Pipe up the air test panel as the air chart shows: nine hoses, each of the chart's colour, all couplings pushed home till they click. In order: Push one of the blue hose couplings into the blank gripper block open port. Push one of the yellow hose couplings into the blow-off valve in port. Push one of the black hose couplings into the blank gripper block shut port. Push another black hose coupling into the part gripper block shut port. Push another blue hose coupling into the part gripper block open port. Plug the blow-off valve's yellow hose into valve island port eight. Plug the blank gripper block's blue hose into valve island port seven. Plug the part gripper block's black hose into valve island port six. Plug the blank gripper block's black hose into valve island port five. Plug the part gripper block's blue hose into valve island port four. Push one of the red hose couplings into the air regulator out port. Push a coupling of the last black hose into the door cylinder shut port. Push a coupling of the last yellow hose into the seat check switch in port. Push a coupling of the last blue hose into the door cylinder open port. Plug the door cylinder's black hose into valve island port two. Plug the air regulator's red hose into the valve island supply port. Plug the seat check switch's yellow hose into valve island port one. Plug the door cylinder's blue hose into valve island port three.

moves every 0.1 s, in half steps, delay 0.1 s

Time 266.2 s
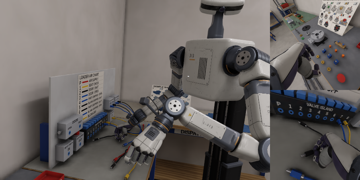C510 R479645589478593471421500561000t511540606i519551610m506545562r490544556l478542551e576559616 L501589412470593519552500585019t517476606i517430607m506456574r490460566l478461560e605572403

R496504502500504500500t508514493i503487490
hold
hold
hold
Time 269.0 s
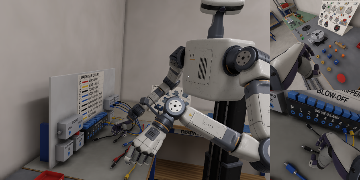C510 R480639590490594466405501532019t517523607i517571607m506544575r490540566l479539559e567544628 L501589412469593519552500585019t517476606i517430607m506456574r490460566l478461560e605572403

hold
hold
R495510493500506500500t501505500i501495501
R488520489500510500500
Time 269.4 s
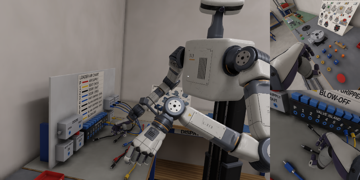C510 R479639590490593466404500529019t517523607i517571607m506544575r490540566l479539559e567544628 L501589412470593519552500585019t517476606i517430607m506456574r490460566l478461560e605572403

R488528489498510499500i500495500
R490530494500506500500i500497500
R497528497t500501500
R498522499t500502500
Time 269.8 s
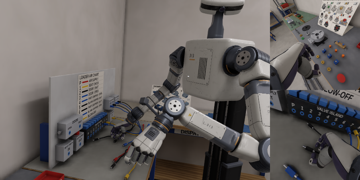C510 R477645588488593466406500535011t518528607i517565608m506544575r490540566l479539559e567552623 L501589412470593519552500585019t517476606i517430607m506456574r490460566l478461560e605572403

R502512501t500500499i501497499m500500499
R500506500t500505497i501493496m500500497r500500498l500500498
Rt500500499i500498499m500499500r500501500l500499500
Rt499500501i499502501m500500501r500500501l500500501
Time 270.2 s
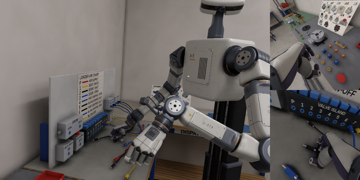C510 R477647588488593466406500535007t518530605i518561607m506544573r490540565l479539559e567553622 L501589412470593519552500585019t517476606i517430607m506456574r490460566l478461560e605572403

Rr500500501
Rt499503501i500497501
R502500501t500504501
Ri501495500
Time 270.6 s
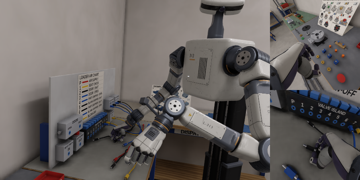C510 R477647588487593466406500535006t518532606i518562607m506544574r490540566l479539560e567553622 L501589412470593519552500585019t517476606i517430607m506456574r490460566l478461560e605572403

R500500500t500503500i501495500
Rt500502500i501495500
Rt500502500i500495500
Rt500503500i500495500
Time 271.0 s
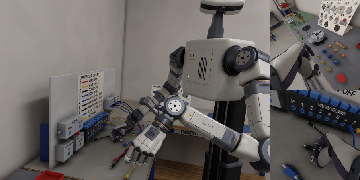C510 R477647588488593467406500535000t518536606i519555608m506544574r490540566l479539560e567553622 L501589412470593519552500585019t517476606i517430607m506456574r490460566l478461560e605572403

R500500500i501495499
R500496500t500504500i501495499
R501490498t500503498i501496498
R500482497t501511494i502489493m500500497r500500498l500500498e495484512
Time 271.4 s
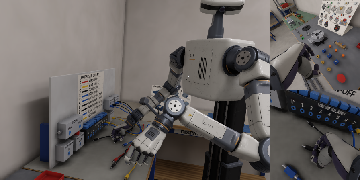C510 R477647588488593467406500535000t518536607i519553609m506544574r490540566l479539560e567553623 L501589412470593519552500585019t517476606i517430607m506456574r490460566l478461560e605572403

R498472499t501513492i502488491r500500497l501500497
R499462502t501511494i502490493m500500497r500500497
R502450501m500500497r500500497l501501497
R502454501i502490494m500500497r500500497
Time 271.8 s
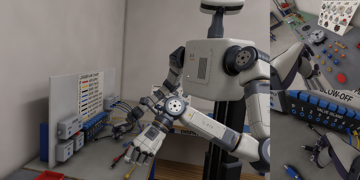C510 R477642588488593467406500535000t518537607i519552608m506544571r490540563l479539557e567549625 L501589412470593519552500585019t517476606i517430607m506456574r490460566l478461560e605572403

R500474500m500500497r500500497l500500498
Rm500500497r500500497l500500498
Rm500500497l500500498
Rm500500497r500501497l500501498
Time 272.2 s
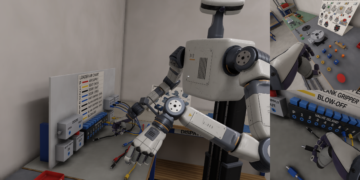C510 R477635588488593467406500535000t518536607i519552608m507544567r490540560l479540554e567544628 L501589412470593519552500585019t517476606i517430607m506456574r490460566l478461560e605572403

Rm500500497l500501498
R502500501500502500500l500501498
R508496509500516503500m500501498r500501499
R517494520502532504500l500501499
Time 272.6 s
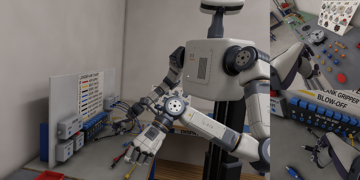C510 R477636588487593467407500536000t518536607i519552608m507544564r490541557l478541552e569546627 L501589412470593519552500585019t517476606i517430607m506456574r490460566l478461560e605572403

R526492531503550505500r499501499e586552451
R528492538505562507500r499501499e589564432
R522492541506568508500t501511494i502489493r500501499
R514494539508568507500t502513493i503487492
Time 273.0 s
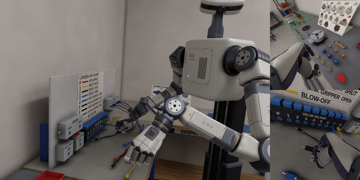C510 R481634594475593474421496562000t518536607i519552608m507545563r490542556l478542551e582553619 L501589412470593519552500585019t517476606i517430607m506456574r490460566l478461560e605572403

R501494538510568506500t502515491i503486490r500501500
R491496537513568506500t502517490i503484489e497576404
R483496538513568506500t502519488i504483487e469572408
R474496538514570505500t502520487i504482486e443566413
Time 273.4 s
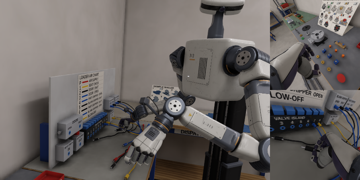C510 R482633603463593494458489590000t518537607i519552608m507545563r490543556l478542551e589569600 L501589412470593519552500585019t517476606i517430607m506456574r490460566l478461560e605572403

R467498540513570503500e421562417
R457500540513568501500t503520487e399552424
R443504543513568501500e372540433
R433506542511562499500
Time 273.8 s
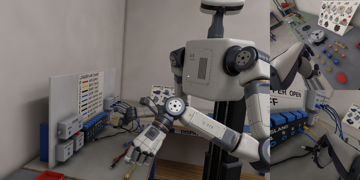C510 R476632612464591520504480598000t518537607i519552608m507545563r490543556l478542551e574581584 L501589412470593519552500585019t517476606i517430607m506456574r490460566l478461560e605572403

R437510532508542499500
R452512519504520498500
R476510509
Rt502516490i503485490
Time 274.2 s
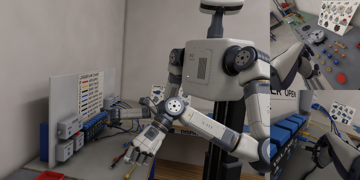C510 R465635619473590535533475591000t518537606i519552608m507545563r490543556l478542551e552583576 L501589412470593519552500585019t517476606i517430607m506456574r490460566l478461560e605572403

Rt501512494i502489494m500500499r500501499l500500499
Rt501510495i502491495
hold
Ri502490494l501500501
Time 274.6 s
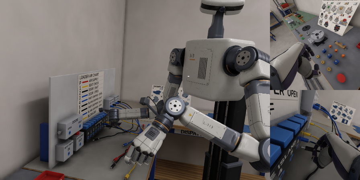C510 R464635620474590535533474591000t517537607i519552609m507545562r490544555l478542550e550583576 L501589412470593519552500585019t517476606i517430607m506456574r490460566l478461560e605572403

Rm500500501r500499500
hold
hold
hold
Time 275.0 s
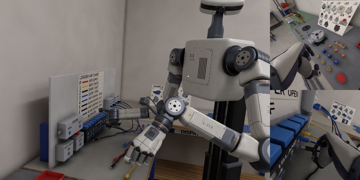C510 R464635620474590535533474591000t518537607i520552609m507545562r490543555l478542551e550583576 L501589412470593519552500585019t517476606i517430607m506456574r490460566l478461560e605572403

R492504503
R486506507
R483506507
R486502504
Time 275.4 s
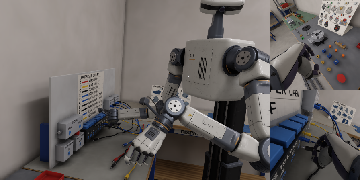C510 R462636621474590535533474591000t518537607i520552609m507545563r490543555l478542551e548583576 L501589412470593519552500585019t517476606i517430607m506456574r490460566l478461560e605572403

R490500502
R493498499
R493498499
R491498498
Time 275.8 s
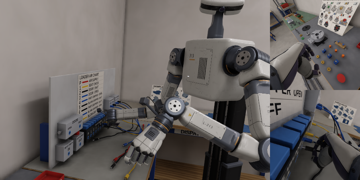C510 R461636621474590535533474591000t518537607i520552609m507545563r490543555l478542551e546582576 L501589412470593519552500585019t517476606i517430607m506456574r490460566l478461560e605572403

R491498498
Rt502512493i502488492
Rt502514492i502487491
Rt502516490i503485489
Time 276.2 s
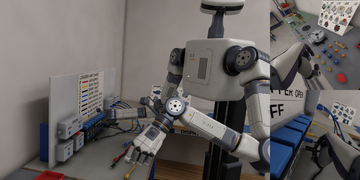C510 R460636620474590535533474591000t517537607i519552609m507545563r490543555l478542551e545582576 L501589412470593519552500585019t517476606i517430607m506456574r490460566l478461560e605572403

Rt503518489i504484488
R494498500t503520487i504482486
R489496501
R480496501
R473496503
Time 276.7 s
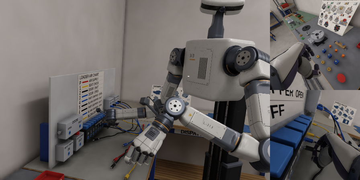C510 R459635620474590535533474591000t517537606i519552608m507545563r490543555l478542551e545582576 L501589412470593519552500585019t517476606i517430607m506456574r490460566l478461560e605572403

R472498505
R471496506
R472496507500500503500
hold
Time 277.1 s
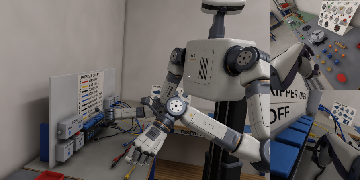C510 R457635620474590535533474591000t517537606i519552608m507545563r490543555l478542551e542582576 L502589412469593519552500585019t517476606i517430607m506456574r490460566l478461560e605572403

R486498504
R499498502
R504498501
R504500501
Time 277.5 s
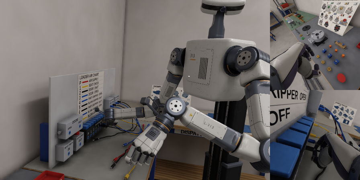C510 R457635620473590535534474591000t517537606i519552608m507545563r490543555l478542551e543582576 L502589412469593519552500585019t517476606i517430607m506456574r490460566l478461560e605572403

R504500501t503518489i504483488
Rt502516491i503485490
Rt501512494i502489493m500500499r499501499l500500499
Rt501510495i502490494
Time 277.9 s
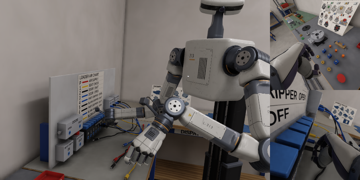C510 R458635620473590535534474591000t517537606i519552608m507545563r490543555l478542551e544582576 L501589412470593519552500585019t517476606i517430607m506456574r490460566l478461560e605572403

Rt501505497i501496497m500500502r500499502l500499501
R503500500t500496500i498509499m500498507r500498506l501499503
Rt500488501i498517499m500499507r500497507l501498506
Rt499487500i497517500m500498508r500498508
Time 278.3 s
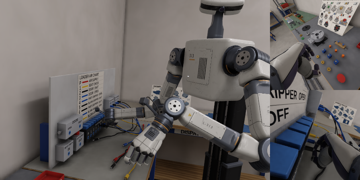C510 R458635621473590535534474591000t517536606i519554608m507544565r490542558l478541552e544582576 L501589412470593519552500585019t517476606i517430607m506456574r490460566l478461560e605572403

Rt499490500m499500506
Rt500497499r500500502l500500502
Ri500501500r500500502
Ri500499500r500500501l500500502
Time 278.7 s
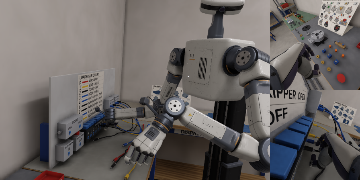C510 R458635621473590535534474591018t517523606i517571608m506543574r490540565l478540557e544582576 L501589412470593519552500585019t517476606i517430607m506456574r490460566l478461560e605572403

R500496503i500499500
R505490507
R509482511
R515474510l501499501
R523464510
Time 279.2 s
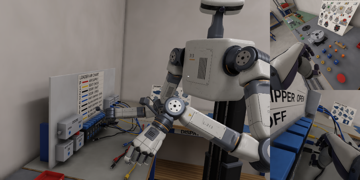C510 R459633622473590535534475591018t517524606i517570608m506543574r490540566l478540559e545582576 L501589412470593519552500585019t517476606i517430607m506456574r490460566l478461560e605572403

R529456504500502500500
R536454484496508502500e533504502
R536462459492516506500
R511492430485530511500
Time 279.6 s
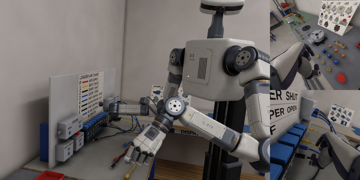C510 R464625622473590535536476590018t517524606i517570608m506543574r490540566l479539559e551583578 L501589412470593519552500585019t517476606i517430607m506456574r490460566l478461560e605572403

R481528409481540515500
R453564414481542518500
R448586441484538515500
R454586467488528514500
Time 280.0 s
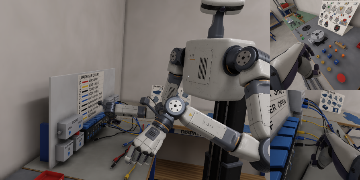C510 R462629606472591531558490581018t517524606i517570608m506543574r490540566l479539559e544584565 L501589412470593519552500585019t517476606i517430607m506456574r490460566l478461560e605572403

R466572484491518511500
R478552494495508506500
R486536498
R493522499
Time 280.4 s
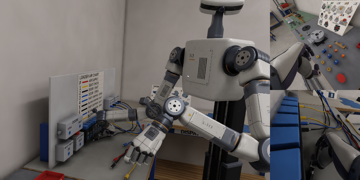C510 R455644602470591530570500572018t517524606i517570608m506543574r490540566l479539559e531581559 L501589412470593519552500585019t517476606i517430607m506456574r490460566l478461560e605572403

R498516499
R507508492500494500500
R520504483500486500500
R535504475500476500500t499500501
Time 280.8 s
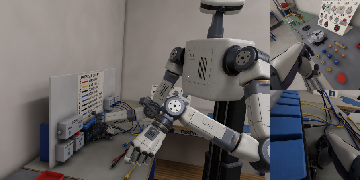C510 R454647601469591529569500573017t517524606i517570607m506543574r490540566l479539559e529580559 L501589412470593519552500585019t517476606i517430607m506456574r490460566l478461560e605572403

R544504472500470500500e587528510
R548502467500468500500i500501501e591522524
R543498466498470499500e583514536
R531484474498478499500t499499500i500501500e558506540
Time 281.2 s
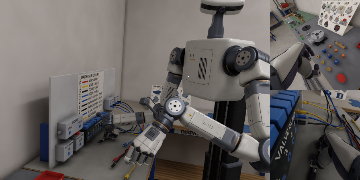C510 R461647596464590524555500584017t517524606i517570608m506543574r490540566l479539559e545585560 L501589412470593519552500585019t517476606i517430607m506456574r490460566l478461560e605572403

R515468486500484500500e536500547
R505464488498466499500e540494567
R503472484498440496500e555488580
R503478479498424493500e562482587
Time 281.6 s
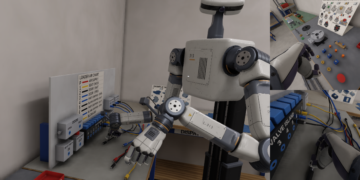C510 R465642591461591517540500592019t517523606i517571608m506543574r490540566l479539559e555585570 L501589412470593519552500585019t517476606i517430607m506456574r490460566l478461560e605572403

R503478476500420494500i500499500e555474586
R500484476500418494500e545466591
R496492478501420496500e531458594
R492500479500420497500e515450595
